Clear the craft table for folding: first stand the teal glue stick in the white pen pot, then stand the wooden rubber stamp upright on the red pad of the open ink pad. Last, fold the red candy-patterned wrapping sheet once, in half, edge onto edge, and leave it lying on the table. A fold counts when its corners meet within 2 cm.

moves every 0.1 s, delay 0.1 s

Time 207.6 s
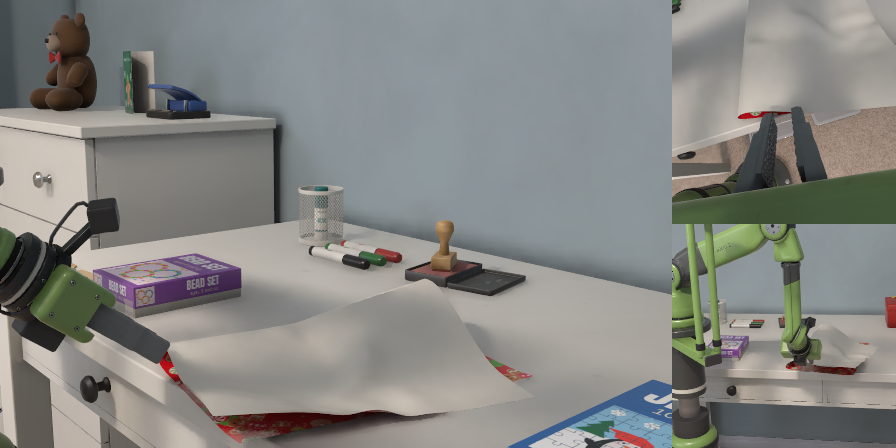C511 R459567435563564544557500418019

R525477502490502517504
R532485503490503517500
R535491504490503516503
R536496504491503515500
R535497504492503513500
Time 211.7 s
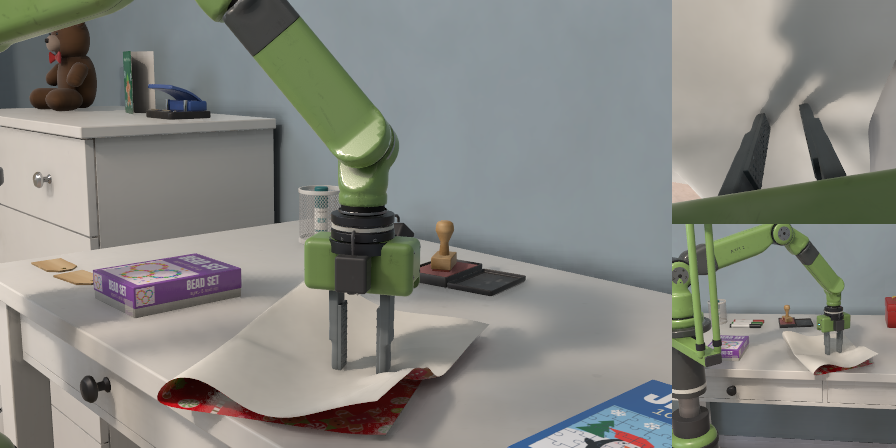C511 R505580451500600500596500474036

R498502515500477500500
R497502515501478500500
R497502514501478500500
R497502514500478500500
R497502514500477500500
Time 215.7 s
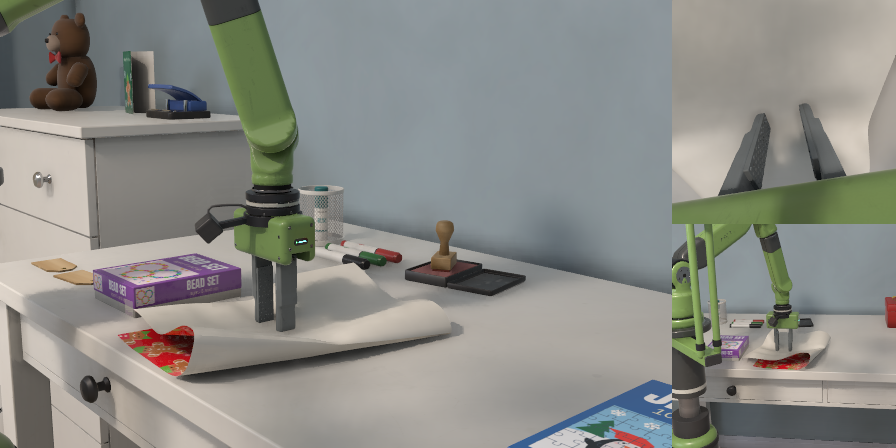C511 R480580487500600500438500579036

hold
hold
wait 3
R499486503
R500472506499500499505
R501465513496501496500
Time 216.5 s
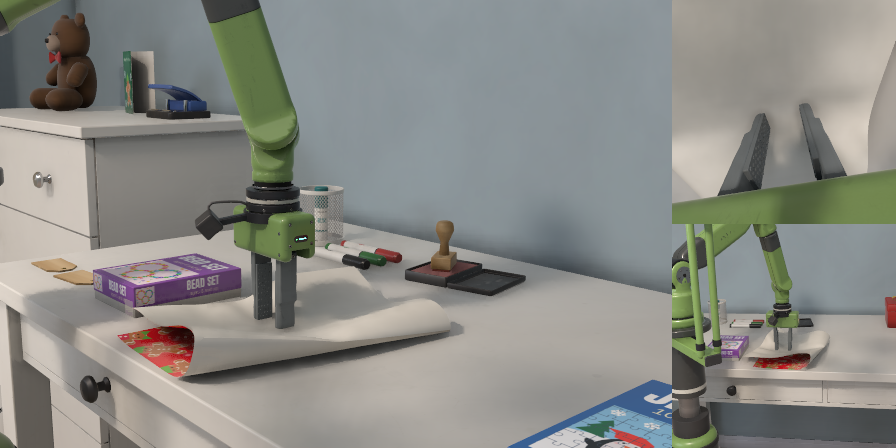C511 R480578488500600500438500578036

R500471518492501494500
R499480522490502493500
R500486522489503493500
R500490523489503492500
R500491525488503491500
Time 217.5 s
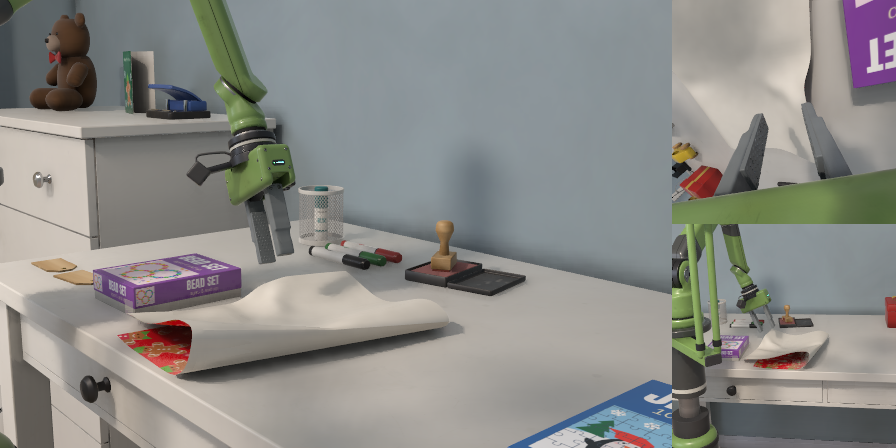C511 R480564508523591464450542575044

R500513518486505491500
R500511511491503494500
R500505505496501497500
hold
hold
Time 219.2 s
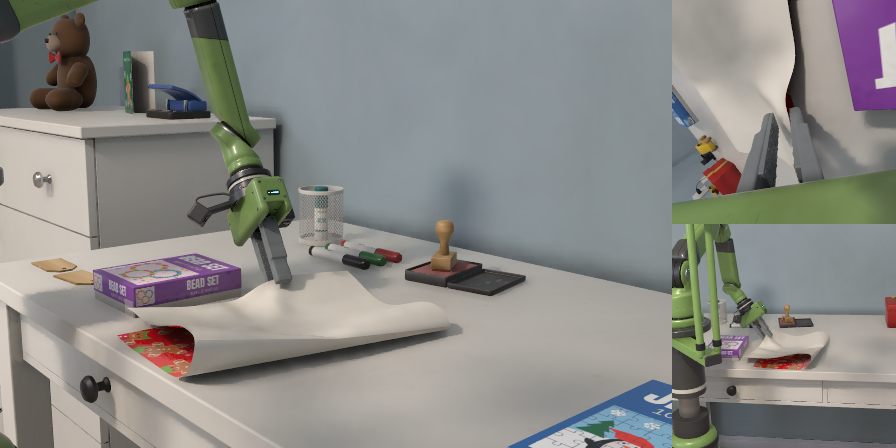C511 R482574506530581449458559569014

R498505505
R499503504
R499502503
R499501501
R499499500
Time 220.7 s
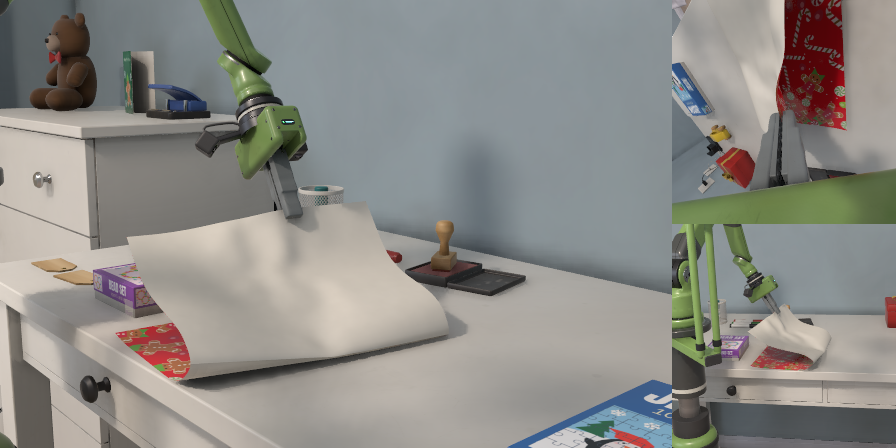C511 R487549497529585456453553571002

R517471472507498505500
R518474471508498506500
R519477469509497506500
R520479469509497506500
R520483467509496507500
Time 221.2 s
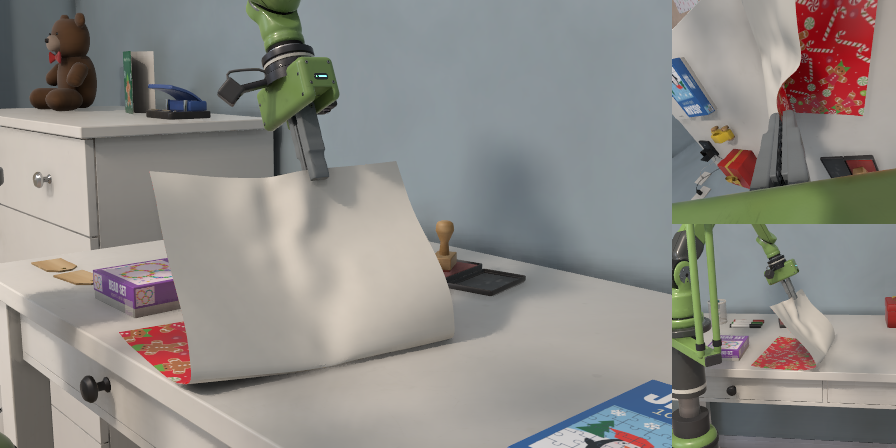C511 R495536483523592468447539575002

R521485466509496507500
R522487465508496507500
R521488468508496506500
R515492478505497505500
hold
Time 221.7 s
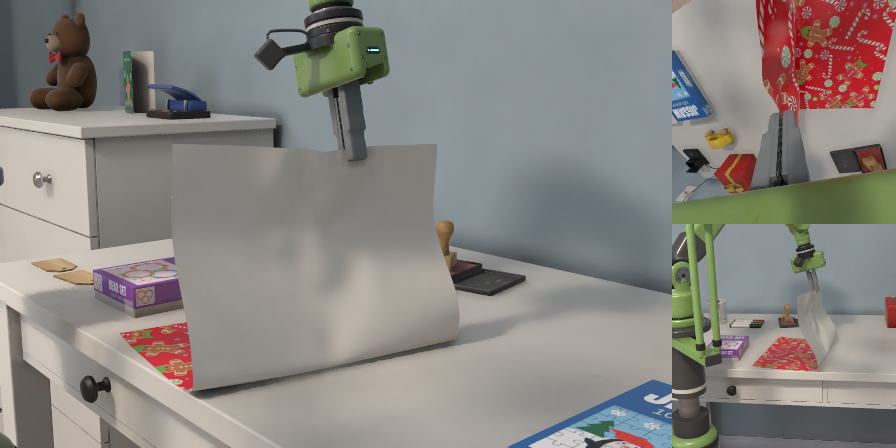C511 R505529468514598483440522577002

hold
hold
hold
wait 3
R500500500501500500500
R501501498
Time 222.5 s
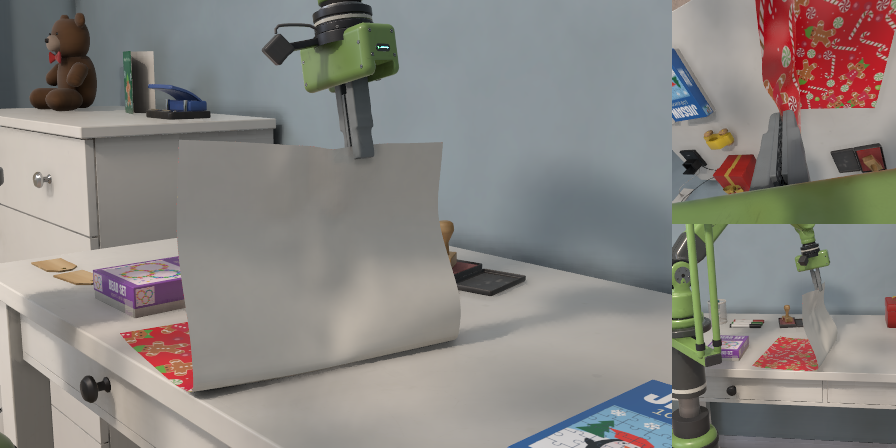C511 R506529467513598484439521576002

R505502491506500505500
R510504484511500509500
R514504478515500513500
R516505476515500512500
R519507472512500509500
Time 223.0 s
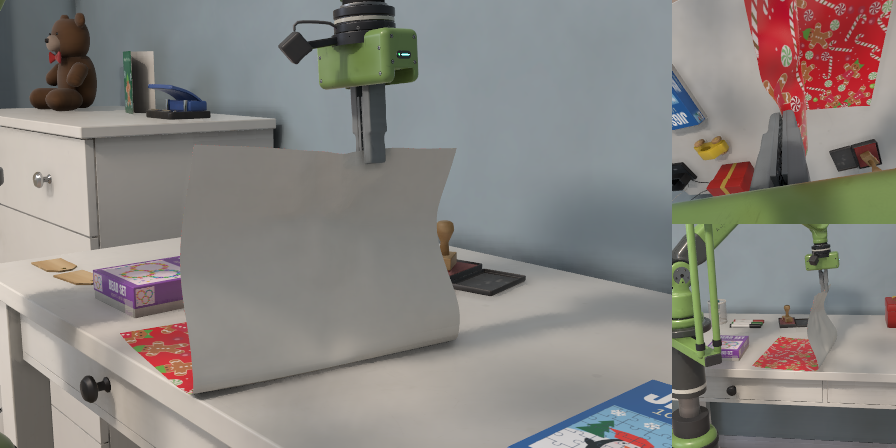C511 R509530462504600495437506578002

R521511468507500505500
R523516465499500499500
R523519464492500494500
R523522465488500491500
R523524466488500490500
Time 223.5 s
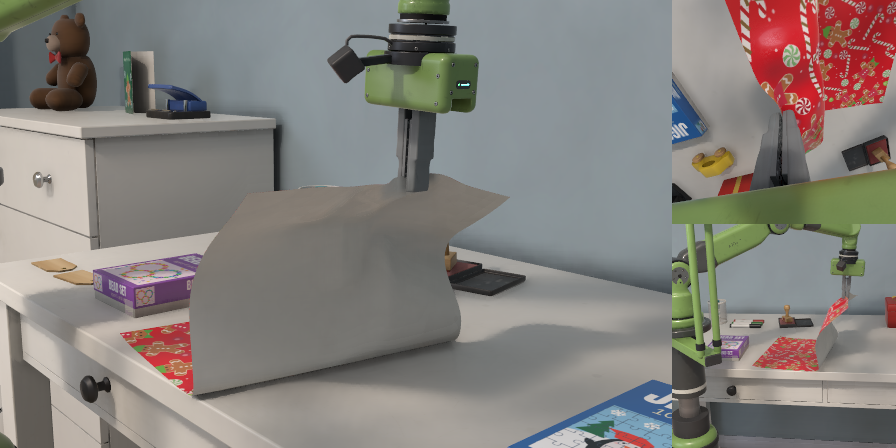C511 R518536447498600502437497578002

R523527467488500490500
R522529469488500490500
R521531472489500490500
R519533473489500490500
R517535476490500491500
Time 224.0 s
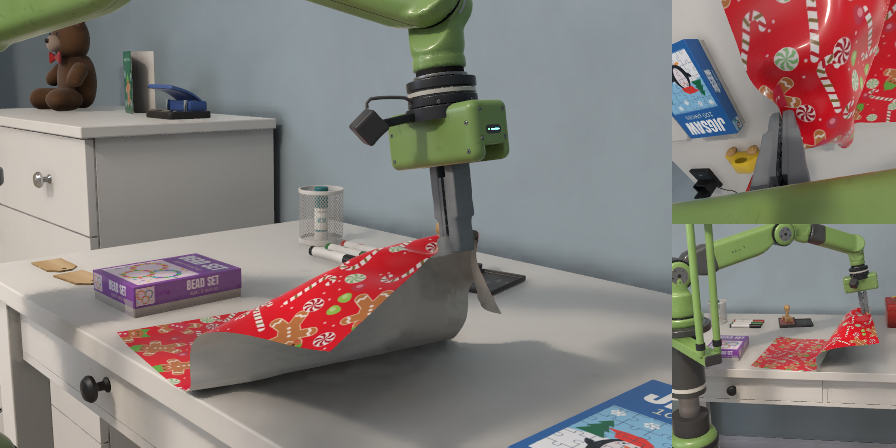C511 R528548432512598484438520576002

R515533480490500492500
R510523487
R505509495497500497500
R502501499
hold
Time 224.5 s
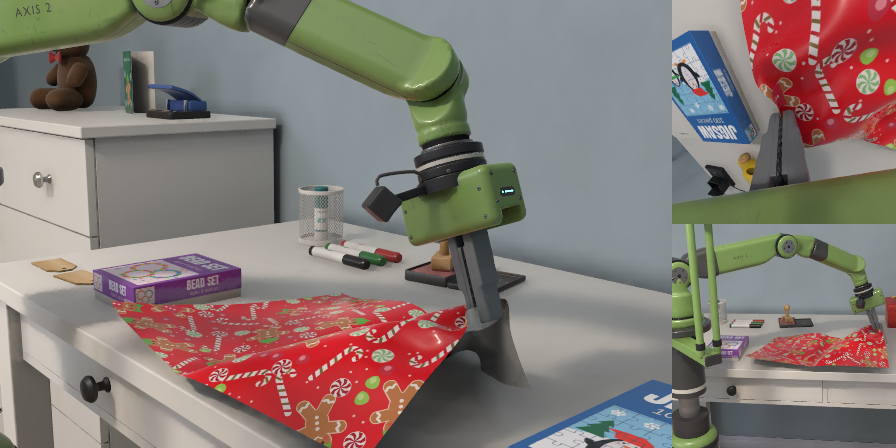C511 R534561424522594473441535573002

hold
hold
hold
hold
hold
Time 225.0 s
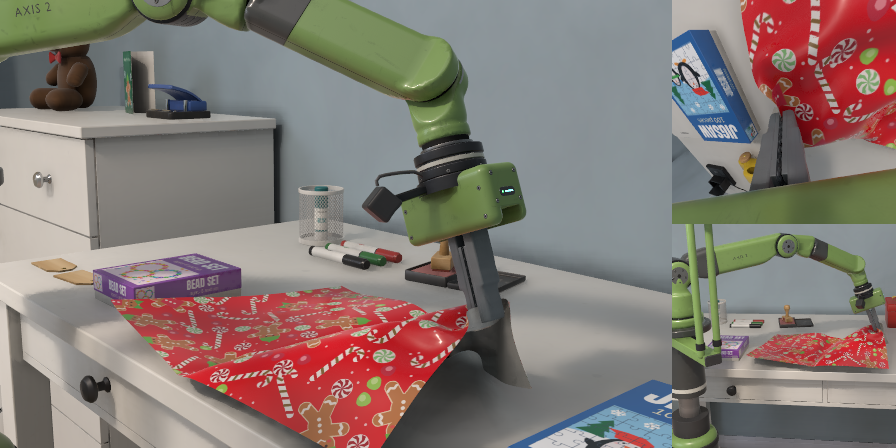C511 R534561424522594473441535573002

hold
hold
hold
hold
hold
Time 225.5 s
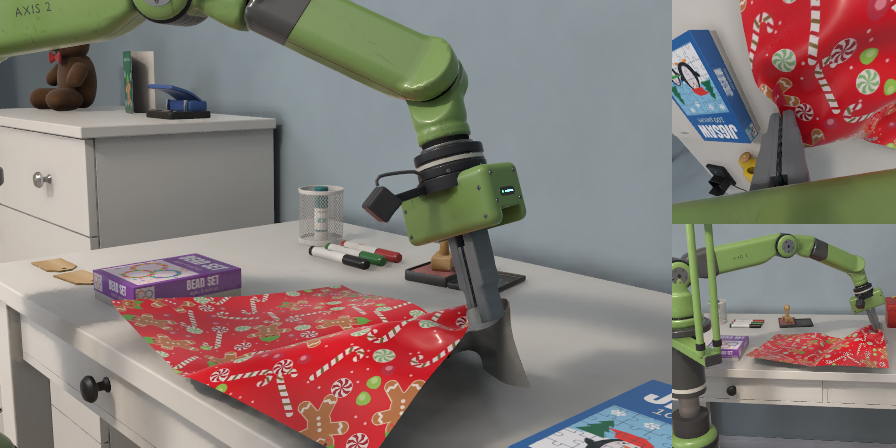C511 R534561424522594473441535573002

R500500500499500500520
hold
hold
hold
hold
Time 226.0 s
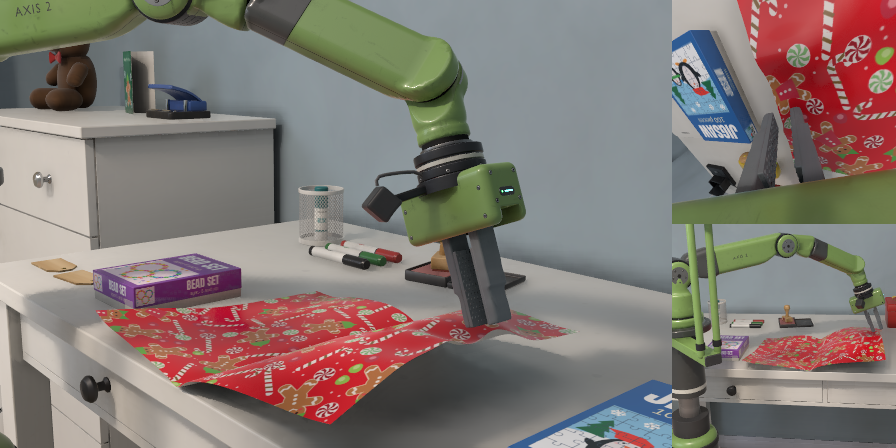C511 R534561424522593472441536573022

hold
R499493501501500500510
R497481504502500501500
R492471509504500503511
R485469515505500504500
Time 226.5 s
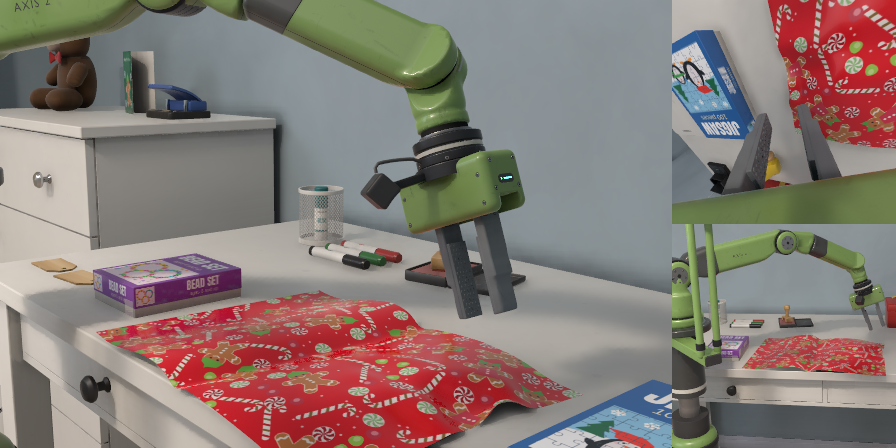C511 R533556425522594473441534573034

R477474522507500506503
R468482530508500507500
R463489537509500508500
R460493540510500508500
R460494540510500508500
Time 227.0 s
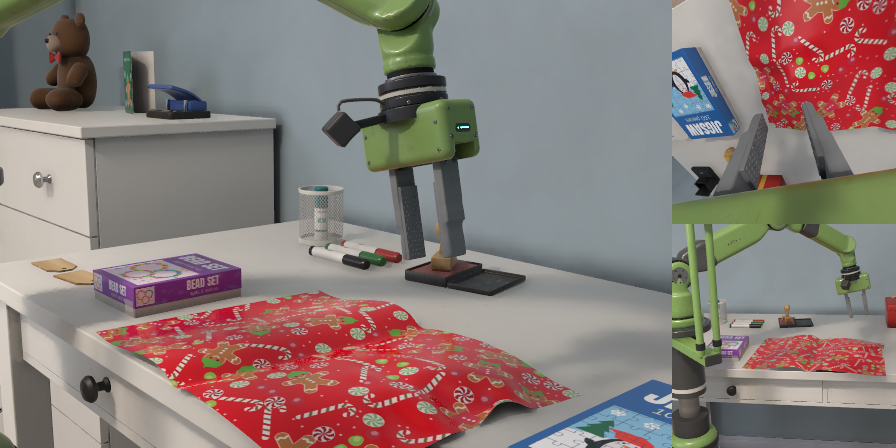C511 R520547438512598485438519576042

R458495539510500509500
R466496531508500507505
R480498518505500505500
hold
hold
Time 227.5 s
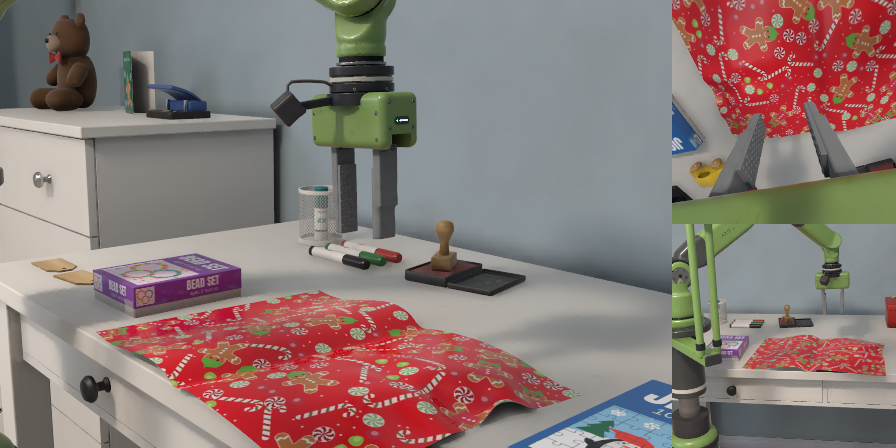C511 R506544451503600497437504578047

R500501500500500500497
hold
R500500500
hold
hold
R491517507501501501496
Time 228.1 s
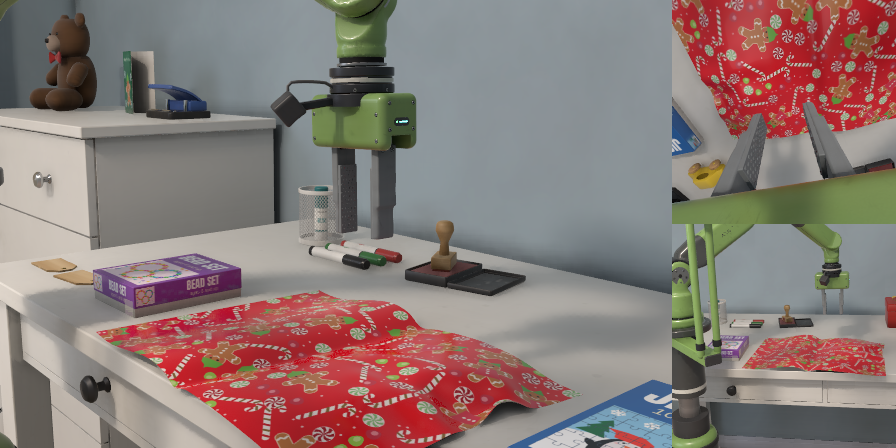C511 R506545451502600497437504578044

R482535514501502501492
R474548519502502501500
R474548518502502501496
R477547517
R481546514501501501500
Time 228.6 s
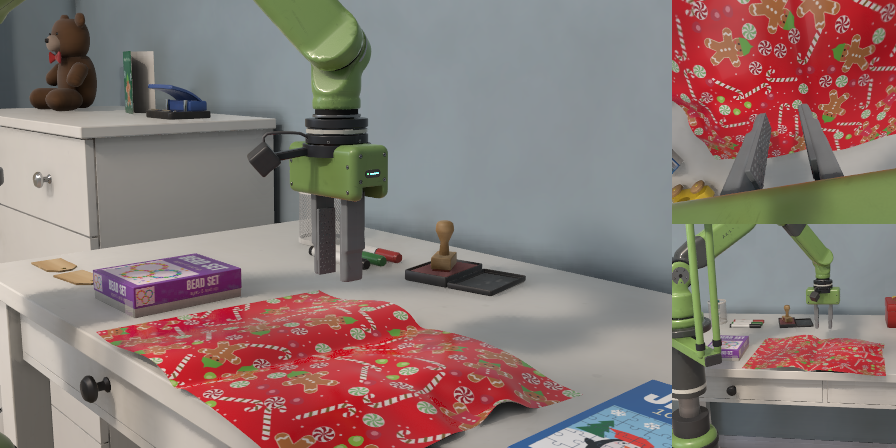C511 R498559457501600499439501579032

R489542509
R495537504
R499529502
R500521501
R500512500
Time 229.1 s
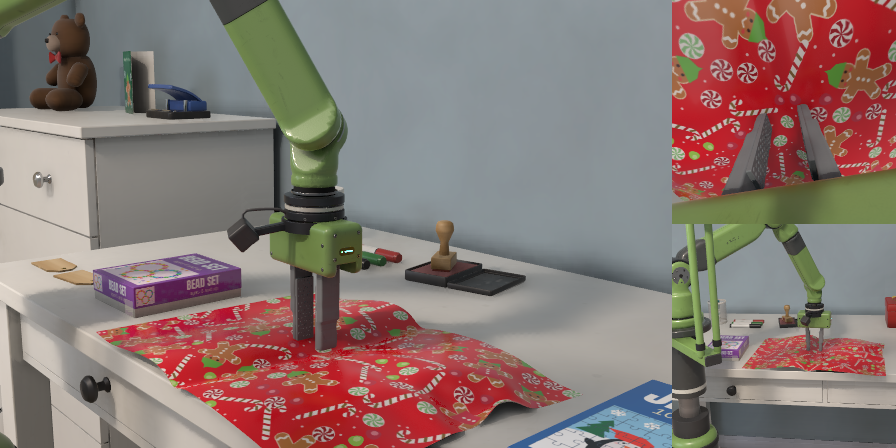C511 R493578461500600500440500580032

hold
hold
hold
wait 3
R500486500
R500469499
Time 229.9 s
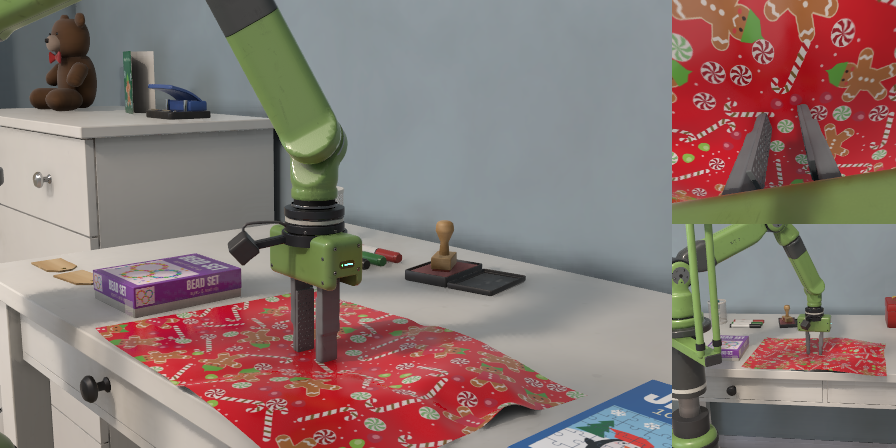C511 R493581461500600500440500580032

R501453499
R500454499
R500468500
hold
hold
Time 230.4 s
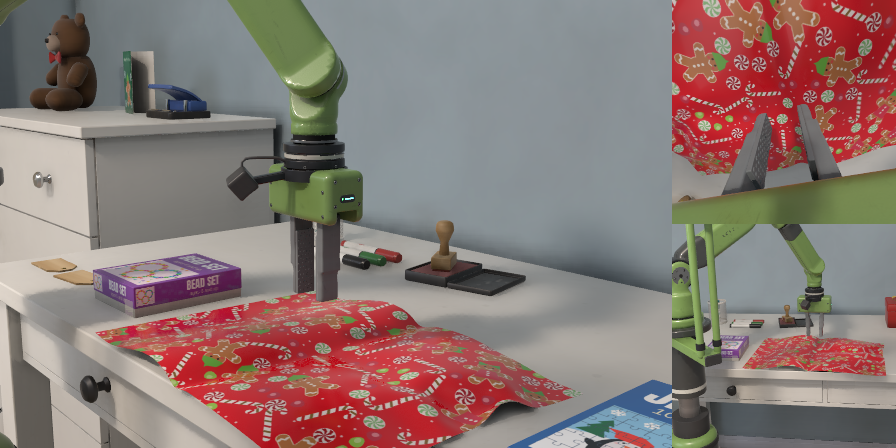C511 R493563461500600500440500580032

hold
hold
R486499518500500500507
R471499536500500500514
R460499550
R460501550500499500516
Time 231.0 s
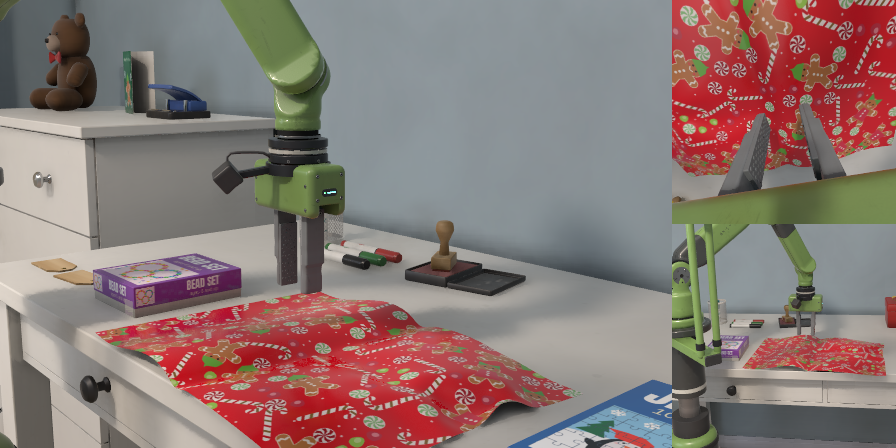C511 R487563469500600500440500580042

R461506550501499500500
R462512550502499500505
R464520547503499500500
R467524543504499499500
R478519528
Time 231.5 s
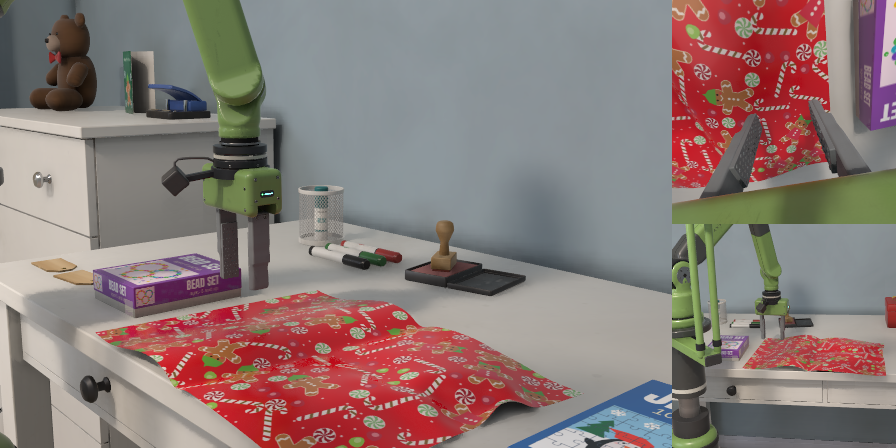C511 R469568492501600502438499579057

hold
R499502502
hold
hold
R498512502500502500500
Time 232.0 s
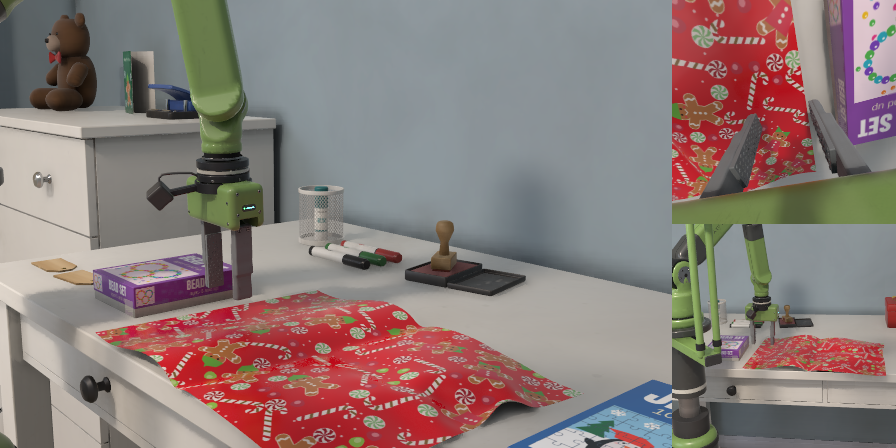C511 R465572497502600504438498579057

R495522504500504500500
R495524504
R498515502
R500507501
hold
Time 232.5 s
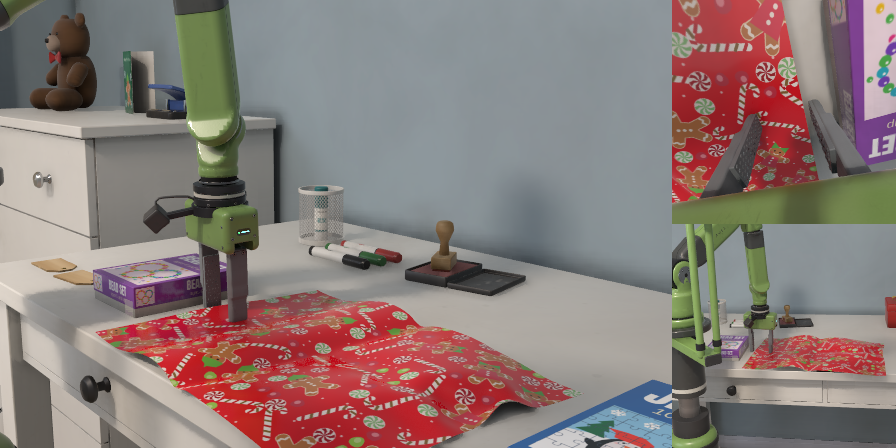C511 R464579498502600504441498581056

hold
hold
hold
hold
R500502500501500501492
hold
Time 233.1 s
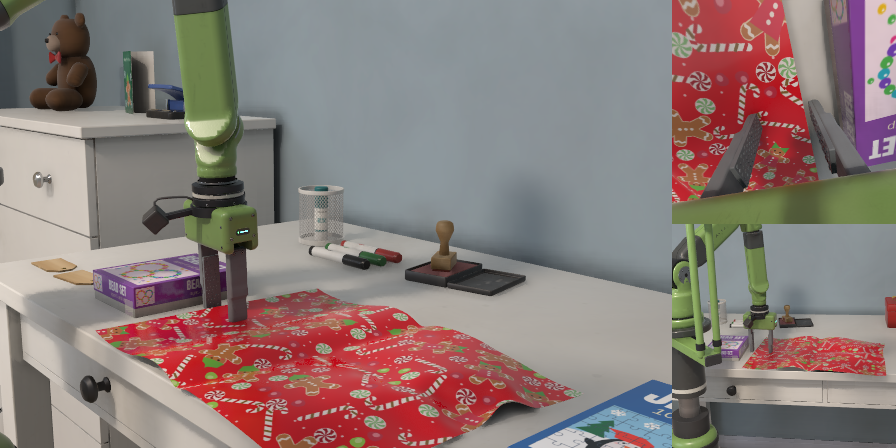C511 R464579498503600503441499581056

hold
R501501501
R501501501503500503494
R501500500508500507500
R502498500513500510496
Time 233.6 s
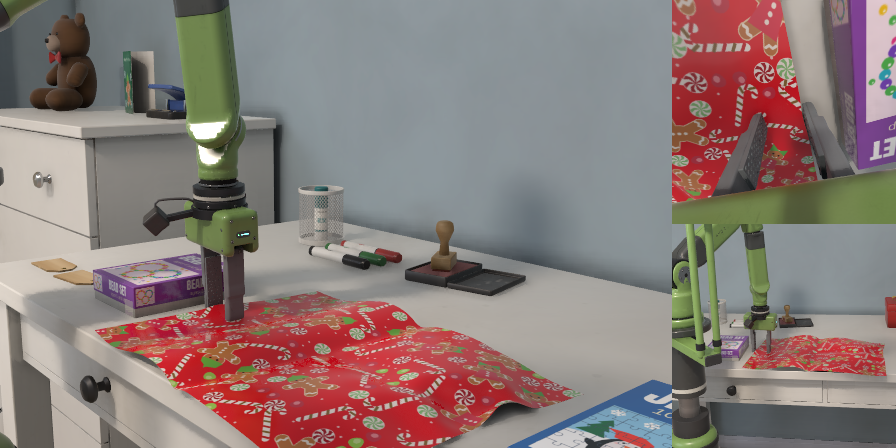C511 R464580498500600505441496581043

R502498500516500511500
R502497500517500512496
R502498499518500513500
R501497498519500514496
R501498498517500512500
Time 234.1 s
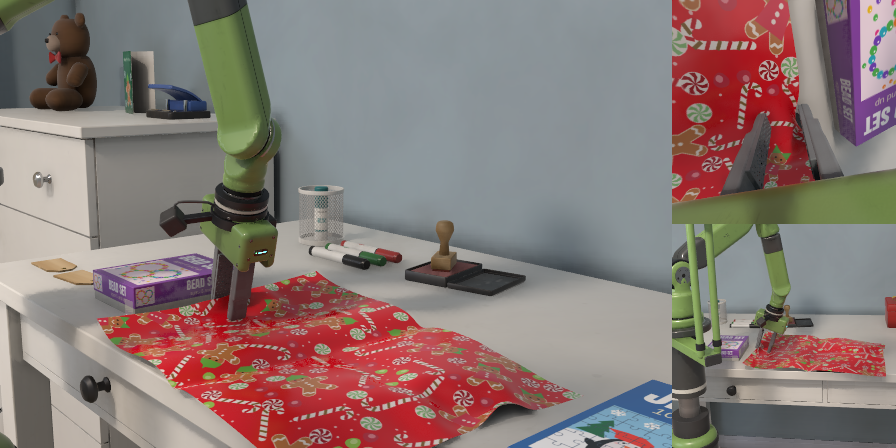C511 R465578498482594530445465576031

R500499498514500510500
R500501499509500506500
R500502499
hold
hold
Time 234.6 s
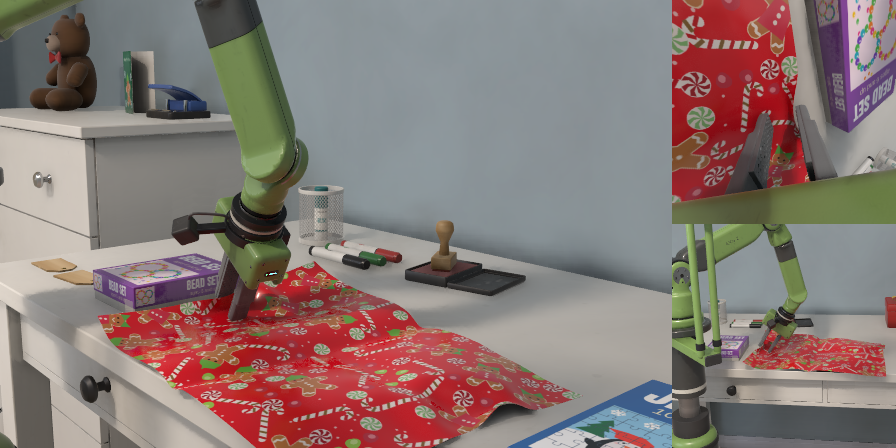C511 R465577498472585545450447569029

hold
R500505499494499496503
R500508499487499491495
R500509498483499487500
R501510497482500487490
R502509496483500487490
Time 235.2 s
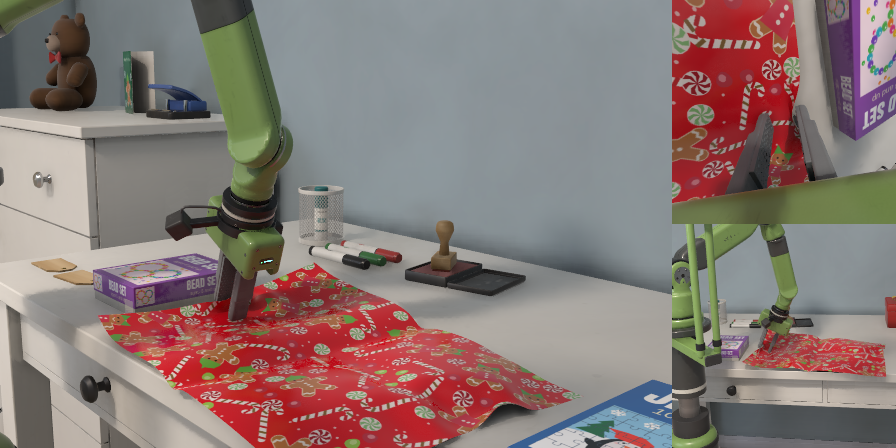C511 R465579497481593531445464575024

R502505497484500488490
R502503498487500490500
R502501499491500493490
R501500500495500496500
R500500500497500498500
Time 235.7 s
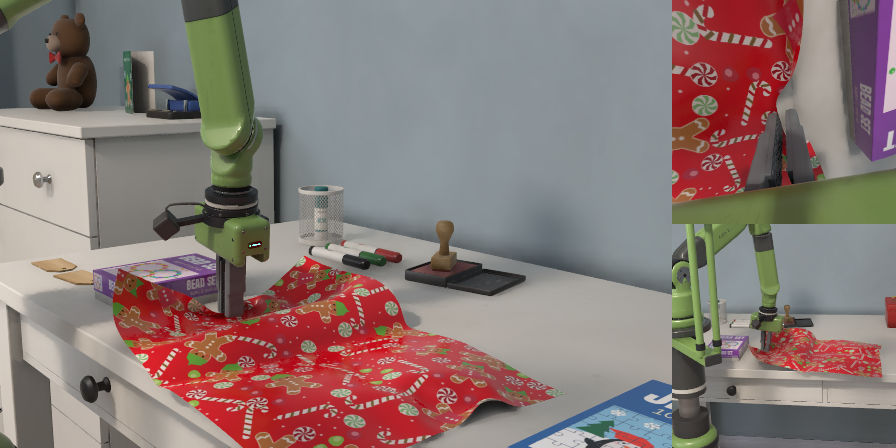C511 R466580496496599511441489580007

hold
R500499499
R501486498
R502470497501500501500
R503458496
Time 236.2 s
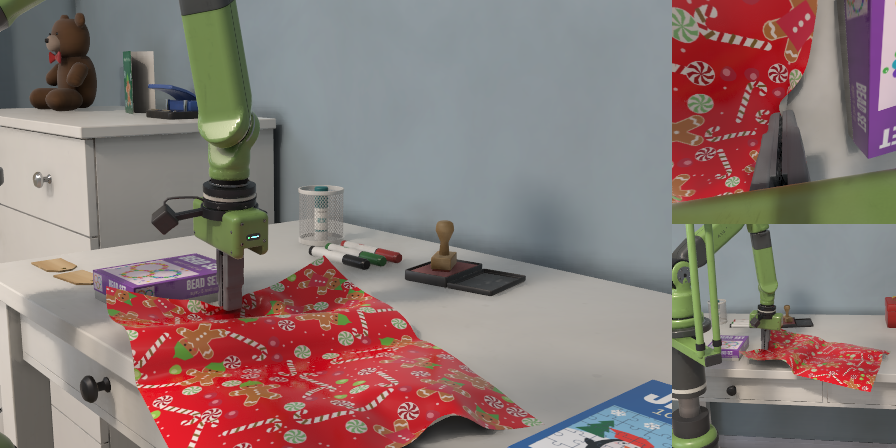C511 R466577496498600509441491580002

R503455495501500501500
R505456493501499501500
R507457490
R510458487501499502500
R512460486502500502500
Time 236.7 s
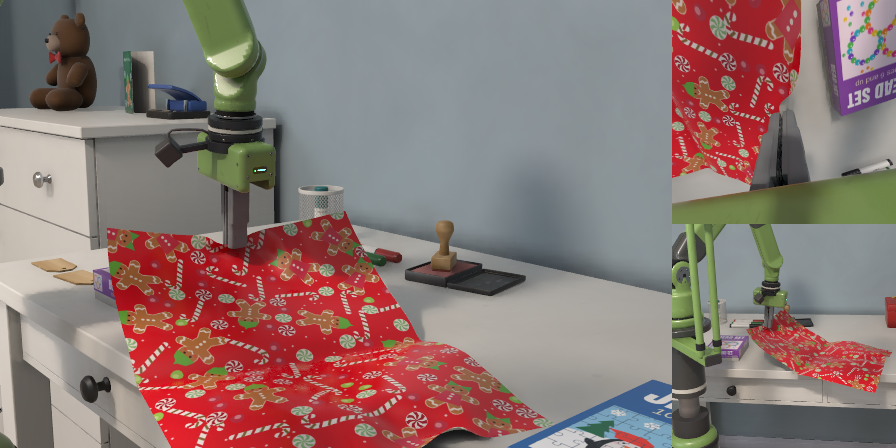C511 R468556493496599511441489580002

R513462484502499502500
R515463481502499502500
R517465479502499502500
R517469480503500502500
R511480486
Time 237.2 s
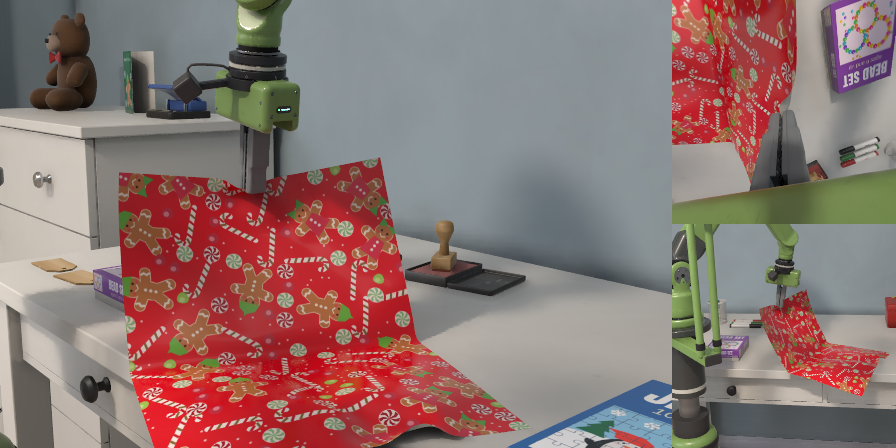C511 R475539484493599514440484579002

R505491494
R501499499
hold
hold
hold
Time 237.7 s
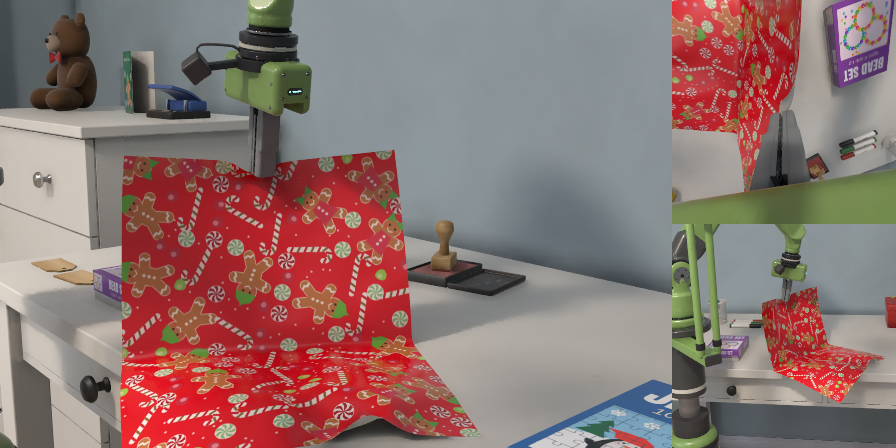C511 R477535482493598516441483579002

hold
hold
hold
hold
hold
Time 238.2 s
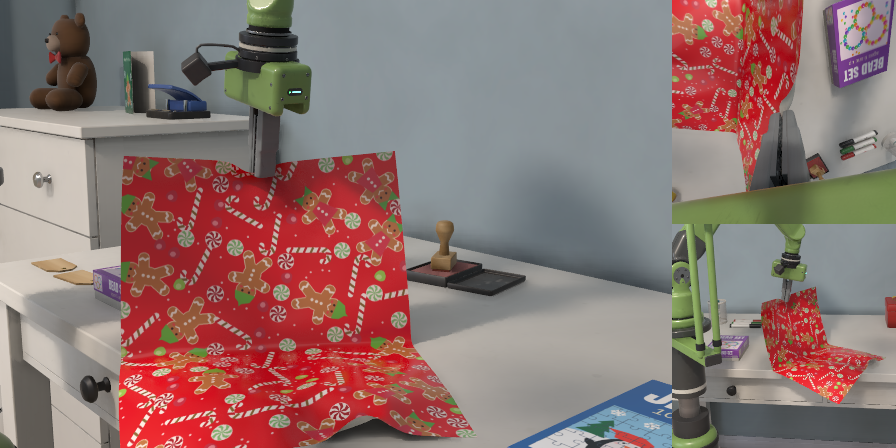C511 R477535482493598516441483579002

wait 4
R502496503500493499500
R503492506500486498500
R505489508500481497500
R504490507500481497500
R504493508501481497500
R503496508501481496500
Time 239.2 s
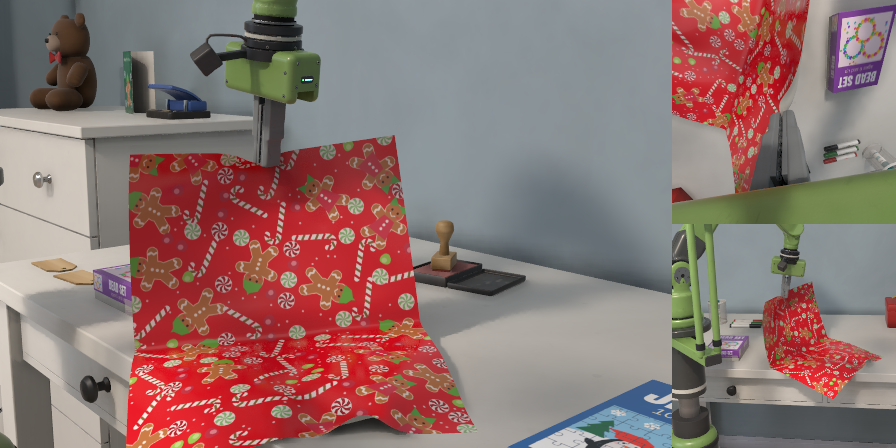C511 R479532484493599514425485565002

R503499509501481496500
R503500508500482497500
R502501505500488498500
R501500502
hold
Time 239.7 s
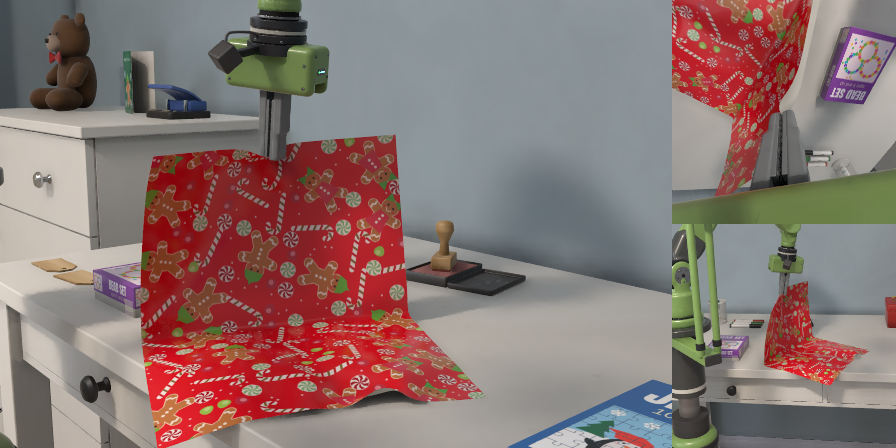C511 R480531488494599513410489541002

hold
hold
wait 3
R503502491503506501500
R506504482507512502500
R508505475510517503500
